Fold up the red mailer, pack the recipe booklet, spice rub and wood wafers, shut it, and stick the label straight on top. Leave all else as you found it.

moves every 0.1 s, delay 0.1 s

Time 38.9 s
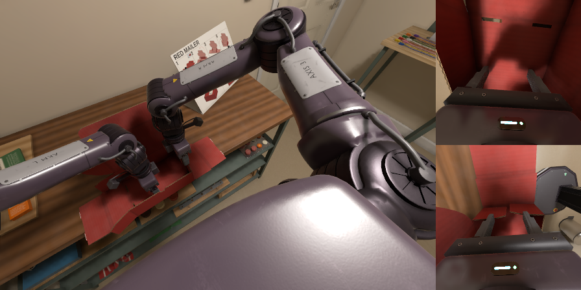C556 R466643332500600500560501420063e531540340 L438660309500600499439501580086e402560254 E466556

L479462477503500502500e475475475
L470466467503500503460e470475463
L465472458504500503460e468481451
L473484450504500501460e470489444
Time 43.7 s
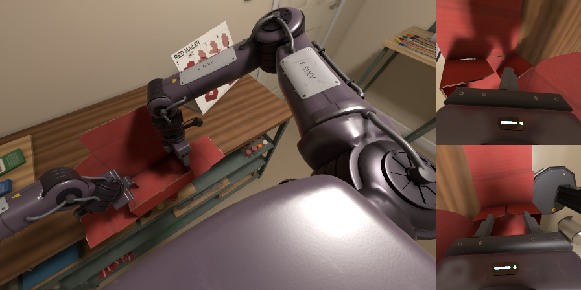C556 R467644332500600499560499420065e532540339 L420649306478587543443452567000e385560225 E466556

L502497525497500501500
L500490515
R502509500501500500503 L501481504
R502507500 L501479496
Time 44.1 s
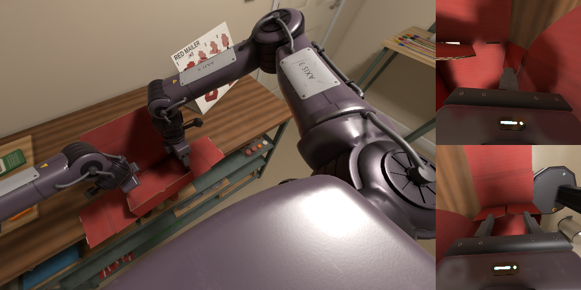C556 R467644332500600499560499420065e532540339 L422647315477589539444455570000e390560236 E466556

R502505499 L499481489
R503504500 L491488475497501498500
R503504500 L481494460495501495500
R502505499 L476498453496499493500e480492448
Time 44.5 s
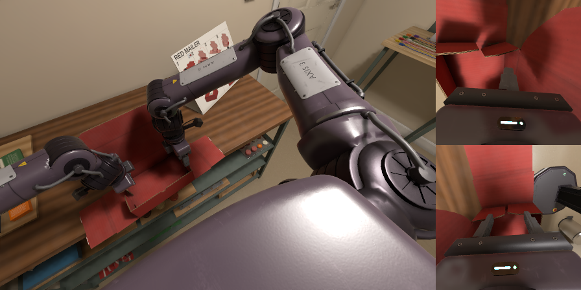C556 R467644331500600500560500420067e532540339 L420640309478590538444457571000e387556230 E466556

R502507498500500499500 L474502450497497492500
R502509498 L474506449498494488500
R501511498499500500505 L474510450500492484500
R497511495 L474513451502491483500
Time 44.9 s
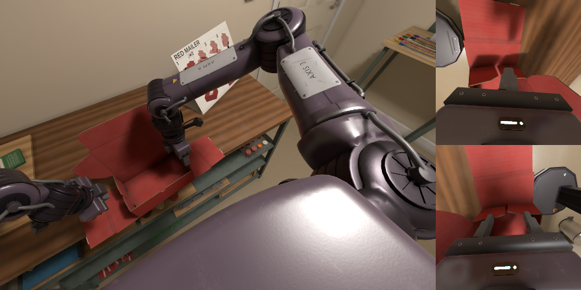C556 R467643332500600501560500420067e532540339 L409640288489594533435468569000e380553203 E466556

R494511492500500500511 L474516452502491482500
R492511491 L473525454502491481500
R492511491499500500500 L473532455503492480500
R496512495 L476532460503493482500
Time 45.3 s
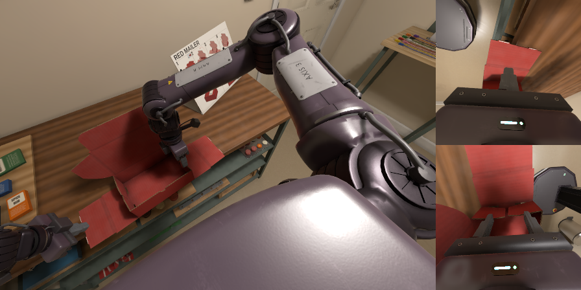C556 R464643330501600501561500420073e528540339 L398648267510593536420486558000e385553174 E466556

R500512498 L481527469503494486500
L491516484501497492500
hold
L501500501500500500500
